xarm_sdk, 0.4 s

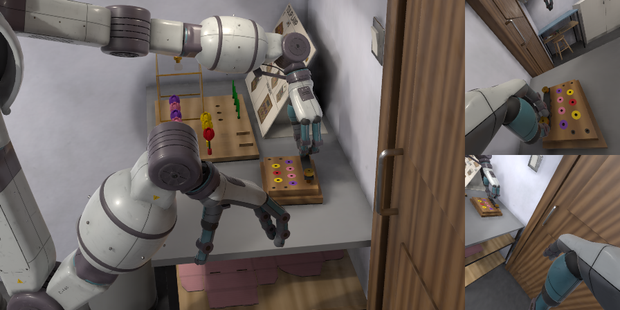R 419 -406 257, 0 0 -100, 100 0 0, 119, tips 21 -13 152, 30 130 154, 6 130 155. L 855 122 85, 1 0 -100, 4 100 0, 13, tips 21 -41 153, 34 -74 154, 8 -74 154. Base. Camera -42 -1424 1068, 36 80 -49, 90 -42 -3
right.set_servo_cartesian([418.5, -406.4, 257.3, -180.0, 0.0, 90.0])
right.set_gripper_position(850)
right.move_thumb(21.3, -13.5, 151.9)
right.move_index(30.0, 129.6, 153.6)
right.move_middle(5.7, 130.2, 154.5)
left.set_servo_cartesian([854.6, 122.2, 84.8, -179.8, 0.4, 177.7])
left.set_gripper_position(90)
left.move_thumb(21.2, -41.2, 152.7)
left.move_index(33.9, -74.4, 154.3)
left.move_middle(8.2, -73.8, 153.9)
base.move(0.0, 0.0, 0.0)

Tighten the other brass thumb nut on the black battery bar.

right.set_servo_cartesian([418.4, -406.3, 257.4, -180.0, 0.0, 90.0])
left.set_servo_cartesian([853.7, 122.3, 86.5, -179.9, 0.4, 183.5])
left.set_gripper_position(105)
left.move_thumb(21.2, -40.1, 152.7)
left.move_index(34.0, -75.4, 154.3)
left.move_middle(8.2, -74.8, 153.9)
base.move(-0.1, -0.2, 0.0)
